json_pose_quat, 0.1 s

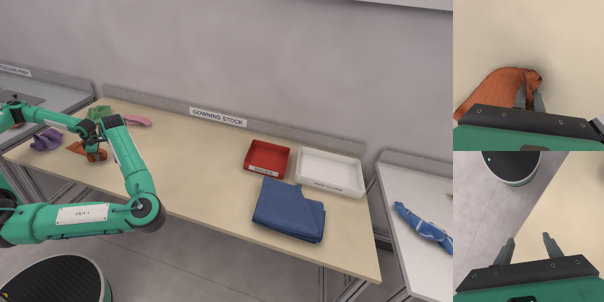R 469 -270 198, 1 1 -100, 59 81 1, 61. L 562 80 17, 7 6 -100, -71 -70 -10, 11. Base. Camera 12 -966 901, 70 35 -62, 49 -87 7
{"right": {"position": [0.469, -0.270, 0.198], "rotation": [0.002, 0.310, 0.951, 0.004], "gripper": 0.061}, "left": {"position": [0.562, 0.080, 0.017], "rotation": [0.043, -0.922, 0.383, -0.022], "gripper": 0.011}, "base": [0.000, 0.000, 0.000]}

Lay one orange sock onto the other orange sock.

{"left": {"position": [0.563, 0.083, 0.023], "rotation": [0.007, -0.932, 0.363, -0.009], "gripper": 0.008}}
